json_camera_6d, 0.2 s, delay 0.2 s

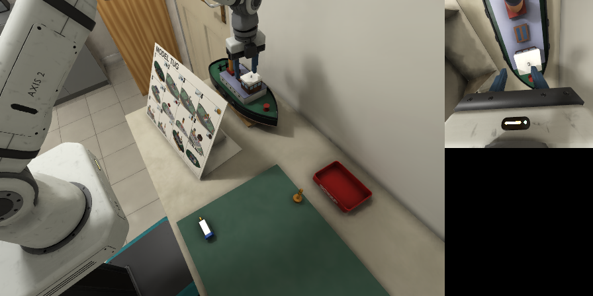R 79 -259 746, 9 56 82, 93 -34 13, 52. Base. Camera 675, -10 -56 -82
{"arm": {"position": [0.079, -0.259, 0.746], "rotation": [-0.352, -0.752, 0.557, 0.932, -0.340, 0.130], "gripper": 0.052}, "base": [0.000, 0.000, 0.000]}

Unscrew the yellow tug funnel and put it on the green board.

{"arm": {"position": [0.046, -0.342, 0.790], "rotation": [-0.030, -0.824, 0.566, 0.995, -0.080, -0.064], "gripper": 0.052}, "base": [0.000, 0.000, 0.000]}
